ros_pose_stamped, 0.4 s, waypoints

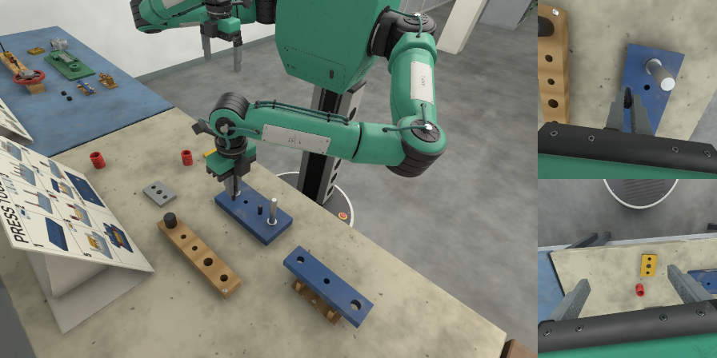R 390 -168 269, 0 0 -100, 0 100 0, 110. L 636 97 103, 0 0 -100, -100 10 0, 10. Camera 997 453 631, -59 -41 -70, -61 79 6
right_pose: {position: {x: 0.3896, y: -0.1682, z: 0.2686}, orientation: {x: 0.000, y: -1.000, z: 0.000, w: 0.001}}
right_gripper: {position: 0.1100}
left_pose: {position: {x: 0.6360, y: 0.0969, z: 0.1032}, orientation: {x: -0.673, y: 0.740, z: -0.003, w: 0.000}}
left_gripper: {position: 0.0103}

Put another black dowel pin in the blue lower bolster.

right_pose: {position: {x: 0.3896, y: -0.1681, z: 0.2686}, orientation: {x: 0.000, y: -1.000, z: 0.000, w: 0.000}}
left_pose: {position: {x: 0.5979, y: 0.1058, z: 0.0854}, orientation: {x: -0.673, y: 0.740, z: 0.000, w: -0.002}}
left_gripper: {position: 0.0003}
